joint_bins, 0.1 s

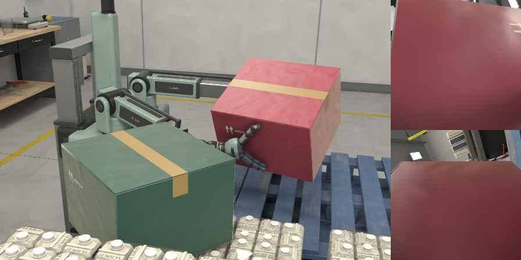R joints 23 78 70 124 -32 73, 736 -347 959, 99 6 12, 9 32 -94, 126, tips 0 -101 126, 12 102 129, -12 103 128. L joints 3 89 256 94 -60 69, 861 -7 1028, 54 -84 5, -28 -12 95, 126, tips 0 102 125, 12 -101 130, -12 -101 129. Torso joints 524. Camera 909 -1979 1627, -25 91 -35, 97 26 0

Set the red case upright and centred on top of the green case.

128 128 128 128 128 128 255 128 128 128 128 128 128 128 128 128 128 128 128 128 128 128 255 128 128 128 128 128 128 128 128 128 136
